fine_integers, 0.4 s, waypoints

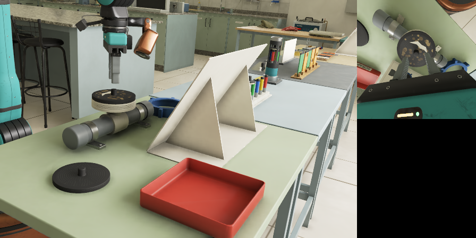R 591 -47 164, 0 0 -100, -72 69 0, 42. Camera 1183 -813 386, -43 84 -33, 88 47 7
59095,-4706,16435,-12295,28897,-16,4225

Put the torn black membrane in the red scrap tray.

59207,-4555,13052,-12296,28897,-15,4225
